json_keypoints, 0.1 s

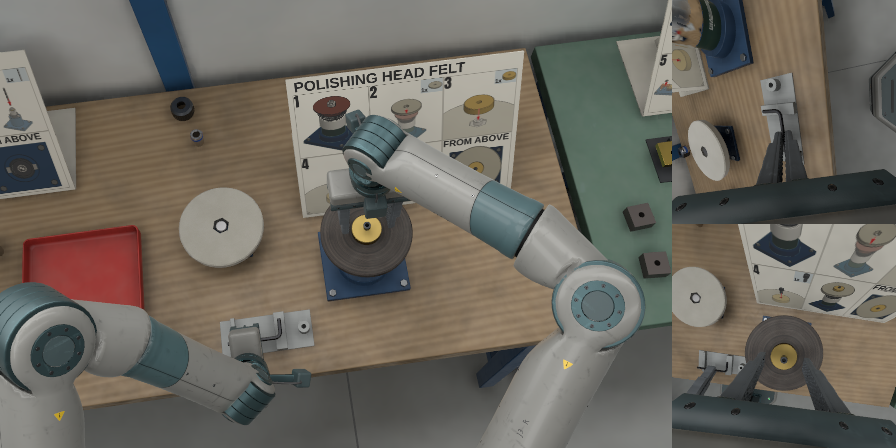R 620 -243 207, 0 0 -100, 0 -100 0, 66. L 487 -20 34, 49 -1 -87, -87 0 -49, 5. Base. Camera 185 -130 1313, 37 -5 -93, -14 -99 0
{"right": {"points": [620.5, -243.4, 327.1, 620.0, -200.0, 207.3, 620.3, -285.8, 206.9]}, "left": {"points": [427.7, -19.3, 138.9, 475.5, -20.2, 28.1, 497.7, -20.2, 40.6]}, "base": [0.0, 0.0, 0.000]}

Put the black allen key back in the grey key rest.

{"right": {"points": [620.3, -242.4, 304.1, 620.8, -199.9, 184.0, 620.4, -285.7, 184.2]}, "left": {"points": [428.8, -21.9, 130.8, 478.8, -21.3, 21.3, 496.7, -21.3, 31.4]}, "base": [0.1, 0.0, 0.000]}
